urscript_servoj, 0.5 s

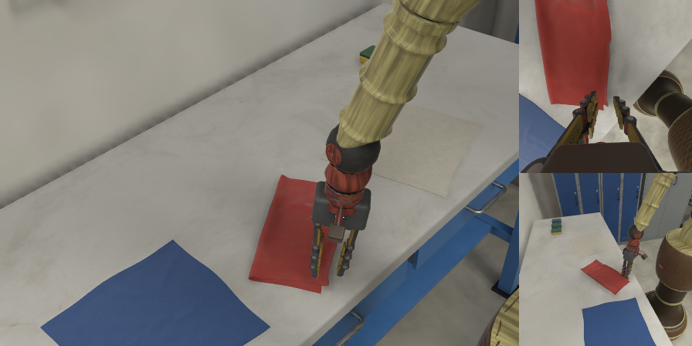R joints -4 7 43 107 15 15 43, 486 53 44, 12 8 -99, -79 -59 -14, 32. Torso joints 325. Camera -4 592 868, 60 -49 -63, -68 -73 -8
servoj([-0.0727, 0.1230, 0.7588, 1.8741, 0.2602, 0.2689, 0.7535])
rq_move(193)
set_torso([0.325])

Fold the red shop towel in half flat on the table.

servoj([-0.0923, 0.1754, 0.7156, 1.8619, 0.1564, 0.3084, 0.8461])
rq_move(199)
